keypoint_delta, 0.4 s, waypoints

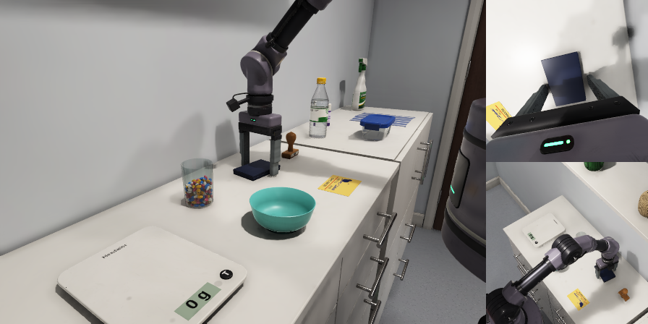R 41 291 782, 0 100 0, -71 0 70, 93. Camera 306, 0 34 94, 100 1 0

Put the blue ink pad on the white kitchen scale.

R500500500491500509510500491
